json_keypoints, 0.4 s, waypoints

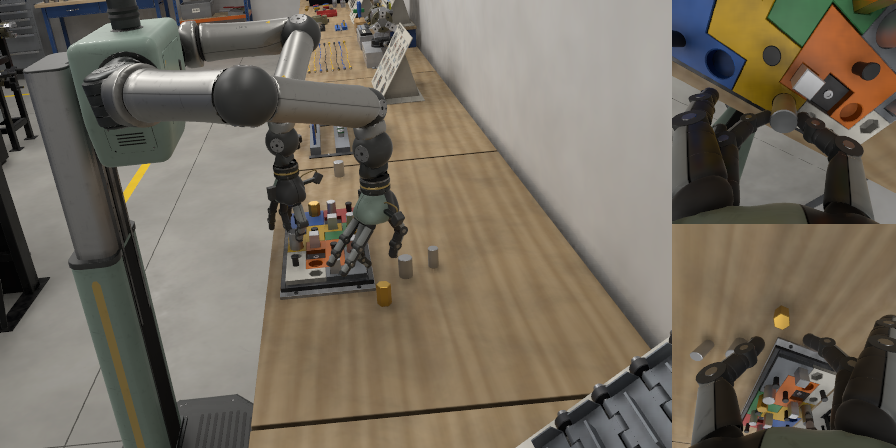R 540 -295 118, 0 0 -100, -89 -46 0, 44, tips 0 -32 145, 23 100 132, 0 30 146, -23 102 129. L 357 -42 71, 0 0 -100, 49 -87 0, 25, tips 0 22 144, 23 -79 145, 0 -21 146, -23 -78 145. Base. Camera 444 -1515 772, 1 91 -42, 99 -5 -9
{"right": {"points": [540.2, -295.3, 237.8, 568.3, -280.1, 117.7, 511.2, -309.5, 117.8], "thumb": [0.0, -32.1, 144.6], "index": [23.0, 100.0, 131.5], "middle": [0.0, 29.9, 146.3], "ring": [-23.0, 102.4, 129.2]}, "left": {"points": [357.0, -41.9, 191.5, 368.2, -61.8, 71.5, 346.2, -22.4, 71.4], "thumb": [0.0, 22.0, 144.3], "index": [23.0, -78.5, 144.7], "middle": [0.0, -20.7, 146.2], "ring": [-23.0, -78.3, 144.8]}, "base": [0.0, 0.0, 0.000]}

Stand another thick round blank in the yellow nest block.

{"right": {"points": [540.2, -295.2, 237.8, 568.4, -279.8, 117.7, 511.1, -309.9, 117.8], "thumb": [0.0, -32.0, 144.5], "index": [23.0, 102.7, 128.9], "middle": [0.0, 30.1, 146.3], "ring": [-23.0, 101.3, 130.3]}, "left": {"points": [357.6, -42.0, 184.7, 364.6, -55.3, 64.7, 349.4, -28.3, 64.8], "thumb": [0.0, 1.6, 136.4], "index": [23.0, -78.2, 144.8], "middle": [0.0, 10.4, 132.1], "ring": [-23.0, -78.4, 144.6]}, "base": [0.1, -0.1, 0.000]}
